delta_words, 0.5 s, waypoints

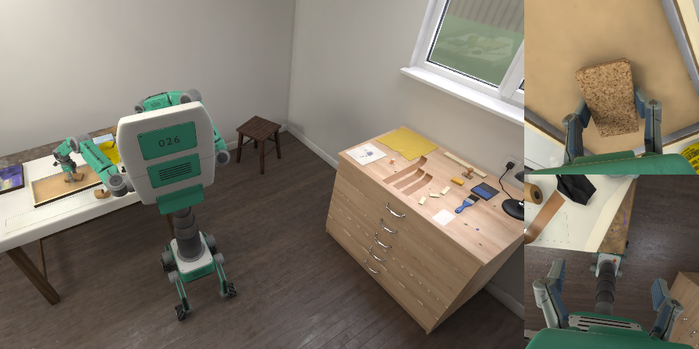R -706 1174 1713, 0 100 0, 90 0 44, 116. L -1274 1467 1648, 0 100 0, -16 0 99, 60. Base. Camera 2310, 0 66 76, 100 -1 0

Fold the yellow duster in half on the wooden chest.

R right 0 L right 0 open 27 B500500500
